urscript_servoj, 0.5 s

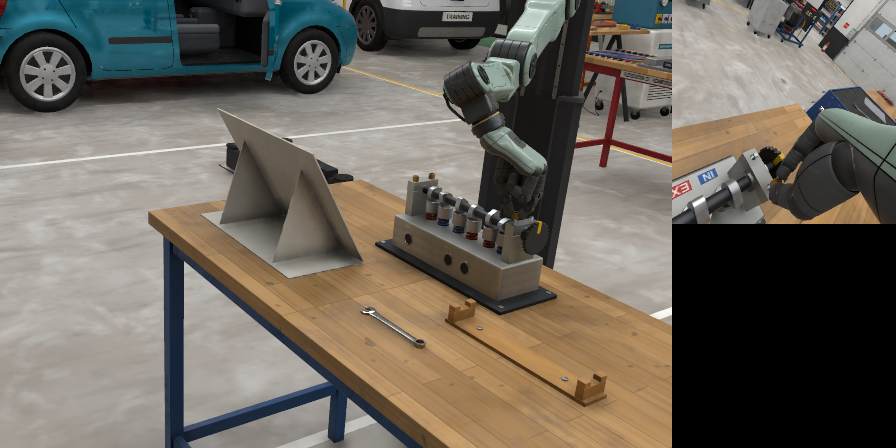R joints 12 66 31 37 -95 -86, 799 -29 1056, -1 0 -100, 21 98 0, 0, tips 20 45 148, 21 71 150, 8 55 76, -13 52 67. Torso joints 703. Base. Camera 2314 -58 1549, -92 -20 -35, -23 97 7
servoj([0.2132, 1.1462, 0.5337, 0.6508, -1.6616, -1.4999])
rq_move(255)
set_thumb([0.020, 0.045, 0.148])
set_index([0.021, 0.071, 0.150])
set_middle([0.008, 0.055, 0.076])
set_ring([-0.013, 0.052, 0.067])
set_torso([0.703])
set_base([0.000, 0.000, 0.0000])

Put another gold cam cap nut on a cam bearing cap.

servoj([0.2126, 1.1451, 0.5227, 0.6502, -1.6508, -1.5068])
set_thumb([0.022, 0.059, 0.143])
set_index([0.024, 0.055, 0.144])
set_middle([0.008, 0.054, 0.076])
set_base([0.000, 0.000, -0.0004])
